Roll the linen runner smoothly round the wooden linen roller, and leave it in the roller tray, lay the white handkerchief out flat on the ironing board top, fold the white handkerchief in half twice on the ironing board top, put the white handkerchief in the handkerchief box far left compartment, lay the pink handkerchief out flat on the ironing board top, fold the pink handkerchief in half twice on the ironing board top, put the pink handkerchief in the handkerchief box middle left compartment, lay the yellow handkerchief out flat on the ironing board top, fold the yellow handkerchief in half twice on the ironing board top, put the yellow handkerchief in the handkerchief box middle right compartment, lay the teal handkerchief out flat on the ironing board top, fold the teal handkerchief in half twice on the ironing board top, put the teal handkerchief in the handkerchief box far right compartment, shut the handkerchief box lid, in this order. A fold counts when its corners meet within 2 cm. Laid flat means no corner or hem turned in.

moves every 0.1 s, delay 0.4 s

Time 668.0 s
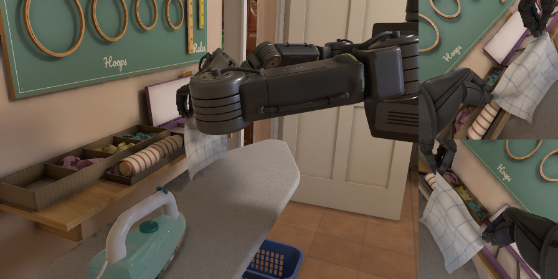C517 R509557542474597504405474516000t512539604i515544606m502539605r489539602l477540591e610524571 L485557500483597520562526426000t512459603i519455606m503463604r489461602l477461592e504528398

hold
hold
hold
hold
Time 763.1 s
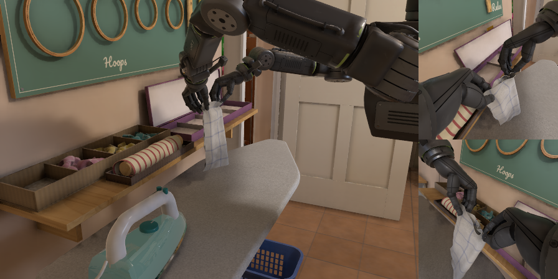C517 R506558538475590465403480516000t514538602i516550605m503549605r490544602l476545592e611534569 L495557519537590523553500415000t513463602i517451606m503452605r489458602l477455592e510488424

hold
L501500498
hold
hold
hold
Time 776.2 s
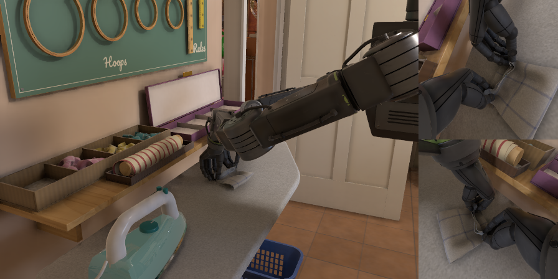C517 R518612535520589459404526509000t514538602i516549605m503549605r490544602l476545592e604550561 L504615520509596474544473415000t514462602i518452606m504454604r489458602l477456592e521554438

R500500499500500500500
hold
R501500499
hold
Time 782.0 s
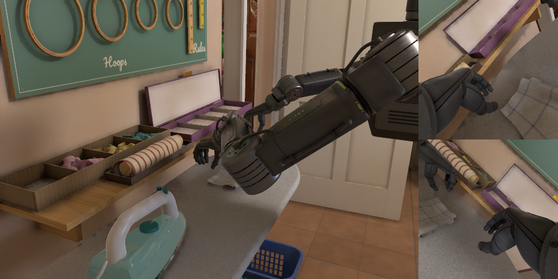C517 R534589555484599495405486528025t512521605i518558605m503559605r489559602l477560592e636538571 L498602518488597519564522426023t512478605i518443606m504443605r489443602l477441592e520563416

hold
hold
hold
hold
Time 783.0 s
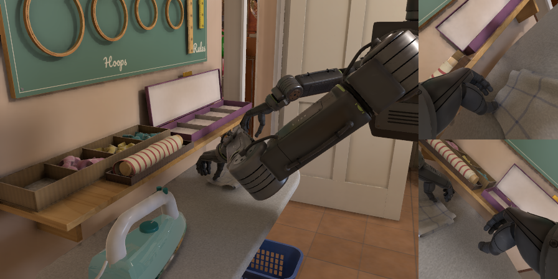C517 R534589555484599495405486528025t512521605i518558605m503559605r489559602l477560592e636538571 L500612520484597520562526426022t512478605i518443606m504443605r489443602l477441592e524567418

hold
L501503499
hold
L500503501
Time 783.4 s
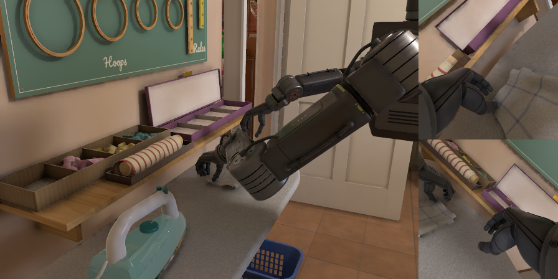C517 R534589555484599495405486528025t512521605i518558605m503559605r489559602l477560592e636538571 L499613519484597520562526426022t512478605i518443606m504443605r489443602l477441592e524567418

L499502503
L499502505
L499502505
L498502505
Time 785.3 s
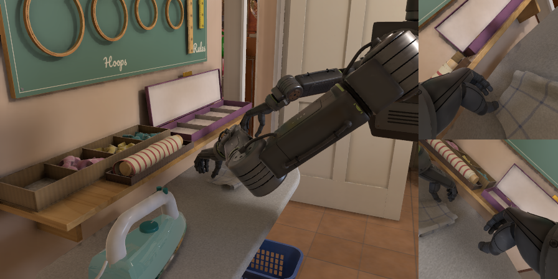C517 R534589555484599495405486528025t512521605i518558605m503559605r489559602l477560592e636538571 L498610522484597520563526426023t514478604i518443606m504443605r489443602l477441592e523567421

L492476463500497500500i500499500m500499500e488490466
L490477457500497500500t499501500i500499500m500499500r500499500l500499500e488488460
L490477452500497500500e489486455
L490477447500497500500t500502500i500499500m500499500r500498500l500498500
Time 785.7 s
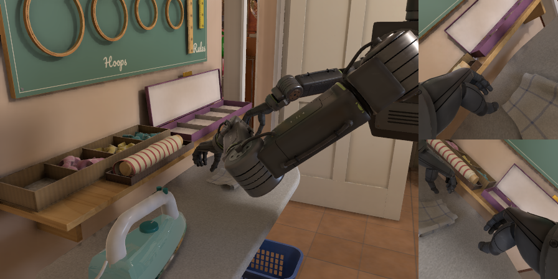C517 R534589555484599495405486528025t512521605i518558605m503559605r489559602l477560592e636538571 L497603517483597519565526428026t513480604i518442606m504441605r489441602l477439592e521565417

L489477441
L488478440500498500500t500501500
L491483453
hold
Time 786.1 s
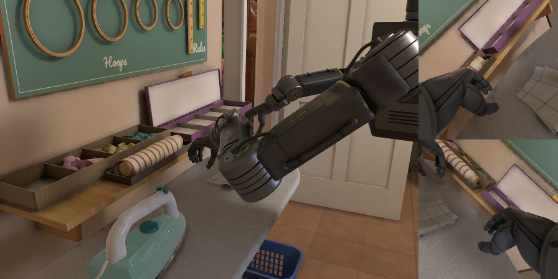C517 R534589555484599495405486528025t512521605i518558605m503559605r489559602l477560592e636538571 L494595505482597519567526430028t512481604i518441606m504440606r489440603l477438592e518562406

hold
hold
hold
hold
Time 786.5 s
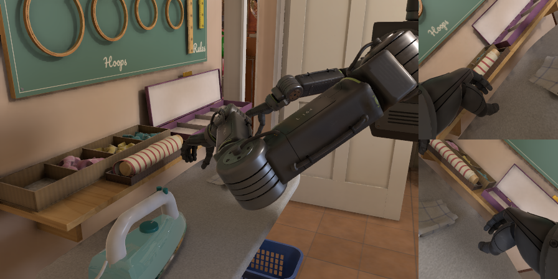C517 R534588554484599495405486528025t512521605i518558605m503559605r489559602l477560592e636538571 L490589488482596519568526432030t513482604i518440606m503440606r489439603l477437592e516557389

Li500499500
Lt513496500i500490500m500496501
Lt534478494i502471496m500478503r500490501l498497500
Lt543461481i503454487m500458499r498468498l496489499
Lt531448467i504455480m500447487r497453489l492474492
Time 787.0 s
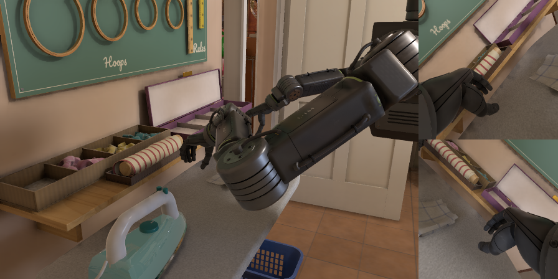C517 R534588555484599495405486528025t512521605i518558605m503559605r489559602l477560592e636538571 L490588487482597519568526432030t513482604i518440606m503440606r489439603l477437592e517556386

Lt502448462i503471483m500458482r497453480l492467484
Lt490466474r498471482l494475484
Lt492486489i501494494m500491492r499492493l497488490
Lt497499500i497506505m500501500r500502501l499496496
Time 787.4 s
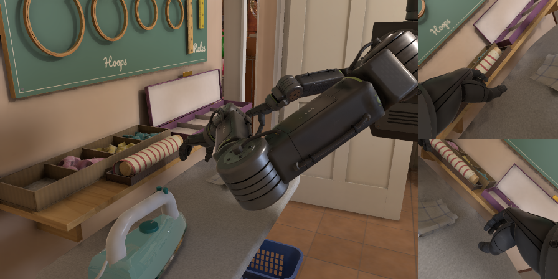C517 R534589555484599495405486528025t512521605i518558605m503559605r489559602l477560592e636538571 L490588487482597518568526432038t553457595i520403599m503409608r488418603l475430591e517555386

Lt498512508i492530519m500535515r501519512l500505503
Lt490524511i492559523m500574502r503560510l505534512
Lt479534506i496567513m502579471r505578480l511561497
Lt474535497i499547502m502551461r505561459l512557475
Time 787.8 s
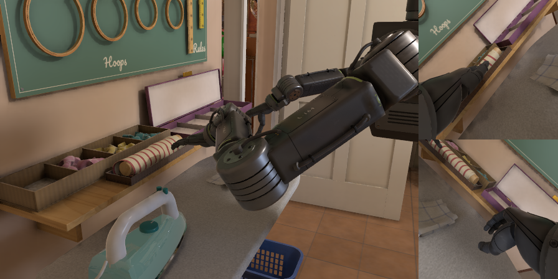C517 R534589555484599495405486528025t512521605i518558605m503559605r489559602l477560592e636538571 L490588487482597518568526432024t551416564i522382585m503377591r486383586l467401575e517555386

Lt479526493i500521497m502516472r503525460l504534465
Lt488514495i500505499
Lt494506498i501503499m500501495r500500494l503501491
L501502502t498502499m500500496r500500498l501500497
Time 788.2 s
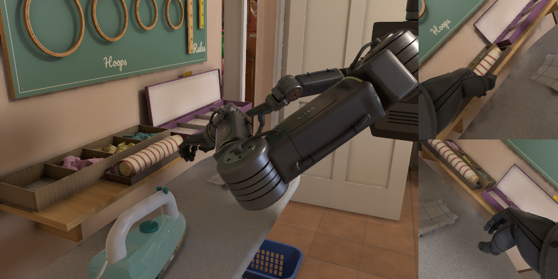C517 R534589555484599495405486528025t512521605i518558605m503559605r489559602l477560592e636538571 L490588487482597518568526432000t535442574i514444608m504457583r490455586l477448582e517556386

L503507516500501500500t498501499
L506514532500502500500
L508519545500503501500t499500499e500513543
L509521550500504501500i500501500
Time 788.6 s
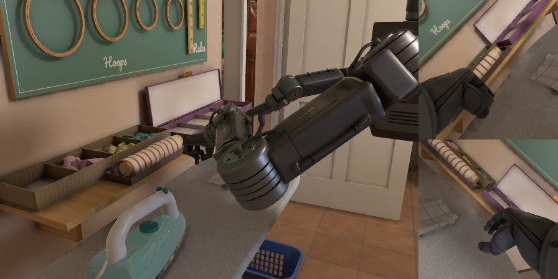C517 R534589555484599495405486528025t512521605i518558605m503559605r489559602l477560592e636538571 L490588487482597518568526432000t519462569i514458605m505464565r492466556l481468551e517556386

L510522549500504501500
L511521547500505501500i499500500
L511521542500505500500
L511520538500505500500
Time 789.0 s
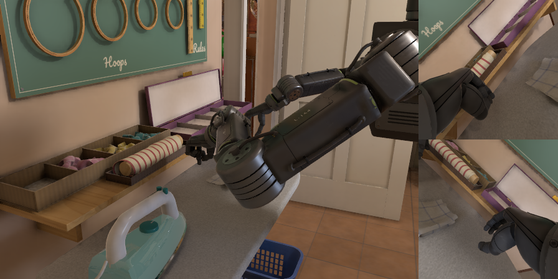C517 R534589555484599495405486528025t512521605i518558605m503559605r489559602l477560592e636538571 L491592496482597519567526430000t518463568i515460605m505463563r492466556l481468550e517558393

L510520533501505500500
L509520529501504500500
L507520524501504501500
L506520520500504501500
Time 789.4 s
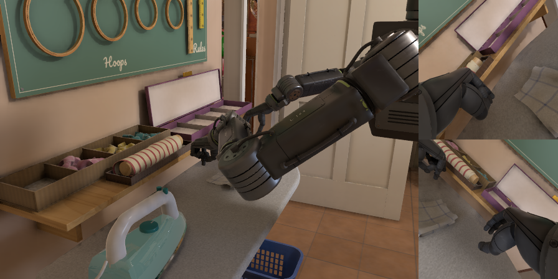C517 R534589555484599495405486528025t512521605i518558605m503559605r489559602l477560592e636538571 L494599510483597519563525427000t518463568i514460605m505463563r492466556l481468550e518562407

L504519514500505501500
L503517510500505500500
L502516505
L502516502
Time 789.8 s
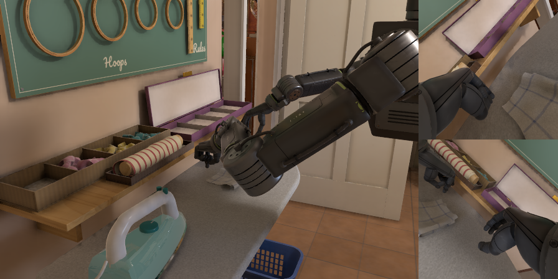C517 R534589555484599495405486528025t512521605i518558605m503559605r489559602l477560592e636538571 L496605519484597520560526424000t518463568i514460605m505463563r492466556l481468550e521564416

L501516500e503503503
L501515499e502503502
L500511499
hold
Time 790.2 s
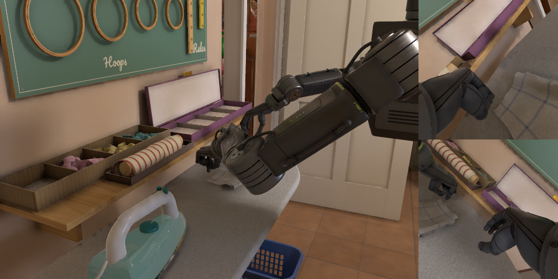C517 R534589555484599495405486528025t512521605i518558605m503559605r489559602l477560592e636538571 L497610523485597521556526422000t518463568i514460605m505463563r492466556l481468550e522565420

hold
hold
L501501499
hold
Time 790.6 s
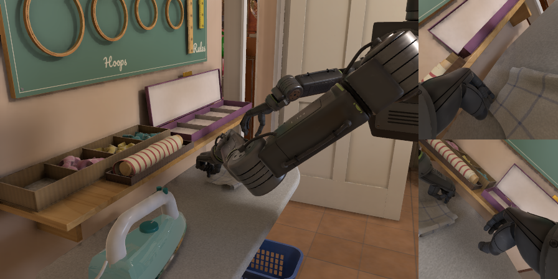C517 R534589555484599495405486528025t512521605i518558605m503559605r489559602l477560592e636538571 L497614523485597521556526421000t518463568i514460605m505463563r492466556l481468550e523566421

hold
L500501500
L499502501
L499503502
hold
L500502500
L500502499
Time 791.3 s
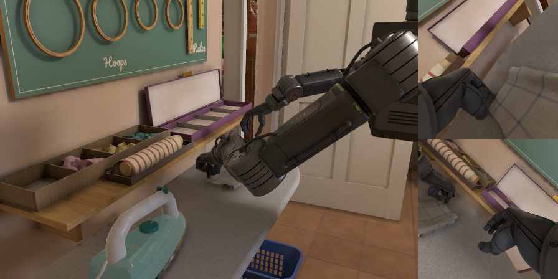C517 R534589555484599495405486528025t512521605i518558605m503559605r489559602l477560592e636538571 L497615523485597521556526421000t518463568i514460605m505463563r492466556l481468550e523566421

hold
L500502499
L500502497
L499502495
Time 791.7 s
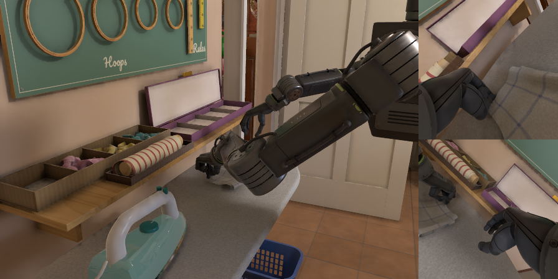C517 R534589555484599495405486528025t512521605i518558605m503559605r489559602l477560592e636538571 L497615524485597521556526421000t518463568i514460605m505463563r492466556l481468550e523566422

L498502493
L497502492
L497502492
L497503492
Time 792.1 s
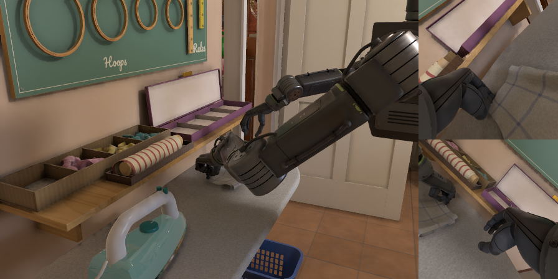C517 R534589555484599495405486528025t512521605i518558605m503559605r489559602l477560592e636538571 L497616523485597521556526421000t518463568i514460605m505463563r492466556l481468550e524567422

hold
L498503495i500501500
hold
hold
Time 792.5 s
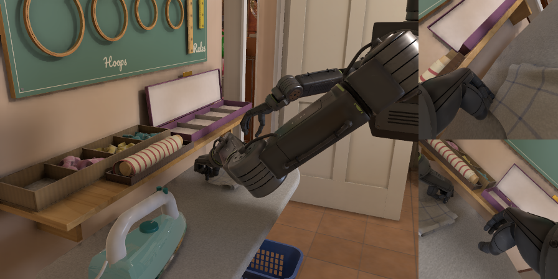C517 R534589555484599495405486528025t512521605i518558605m503559605r489559602l477560592e636538571 L496616521485597521556526421000t518463568i514459605m505463563r492466556l481468550e523567420

hold
hold
L500494500
L499487500
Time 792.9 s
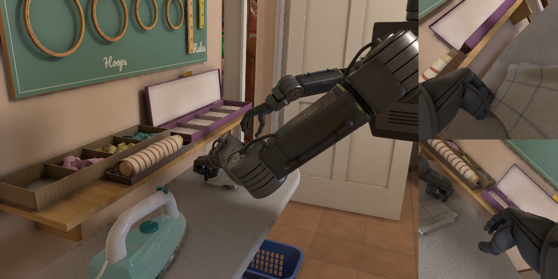C517 R534589555484599495405486528025t512521605i518558605m503559605r489559602l477560592e636538571 L495616520485597521556526421000t518463568i514459605m505463563r492466556l481468550e523567419

L499479499500499500500
L499476497500497500500
L499474492500496500500
L499474487500496500500
L497475481500496500500
L495475476500496500500
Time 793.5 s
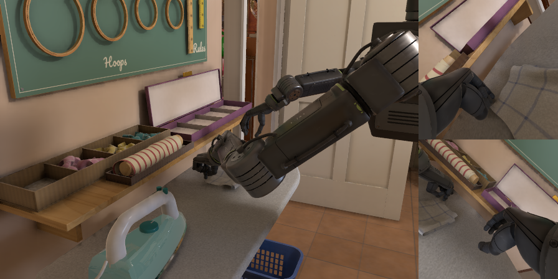C517 R534589555484599495405486528025t512521605i518558605m503559605r489559602l477560592e636538571 L495613520485597521556526422000t518463568i514460605m505463563r492466556l481468550e522566418

L494476471500495500500
L493476467500495500500e490489470
L492476462500495500500
L491476457500496500500
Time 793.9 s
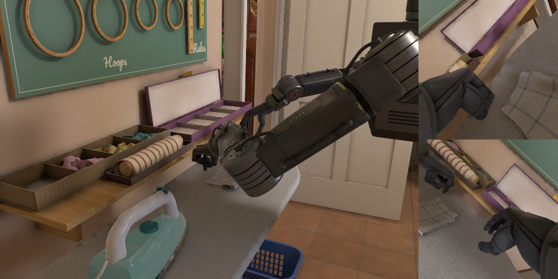C517 R534589555484599495405486528025t512521605i518558605m503559605r489559602l477560592e636538571 L494605517484597520560526424000t518463568i514460605m505463563r492466556l481468550e520564415

L491477450500496500500
L491477444500496500500
L491477440500495500500
L491477442
